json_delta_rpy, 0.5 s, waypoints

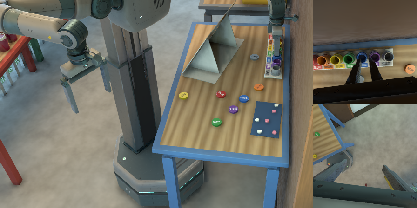R 411 -531 459, 0 0 -100, 0 -100 0, 128. L 444 518 80, 6 5 -100, 61 -79 0, 26. Base. Camera 1394 -998 1356, -59 44 -67, 67 73 -11

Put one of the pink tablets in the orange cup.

{"right": {"position": {"x": -0.2, "y": -0.4, "z": -0.1}, "rotation": {"roll": 0.0, "pitch": -0.1, "yaw": 0.0}}, "left": {"position": {"x": 112.8, "y": -193.3, "z": -14.4}, "rotation": {"roll": -2.0, "pitch": 2.2, "yaw": -3.5}, "grip": 0.24}}
